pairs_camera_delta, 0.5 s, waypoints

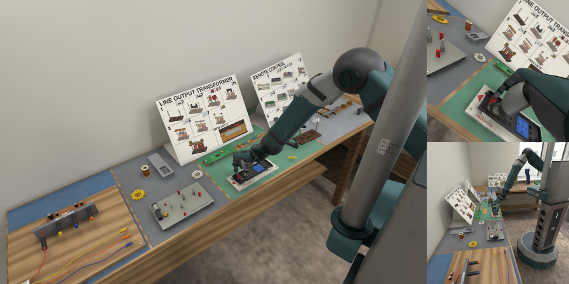R 105 129 1040, -5 84 55, -57 -48 67, 9, tips 15 30 124, 15 63 126, 7 44 66. Base. Camera 785, -6 -79 -61

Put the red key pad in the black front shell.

position x=+1 y=+4 z=+2 rotation rx=+0.1 ry=+0.2 rz=+0.0 grip=-9 thumb thumb_x=+1 thumb_y=+5 thumb_z=-2 index index_x=+1 index_y=-5 index_z=-2 middle middle_x=+0 middle_y=+0 middle_z=+0 | base forward=+0 left=+0 turn_left=+0.0
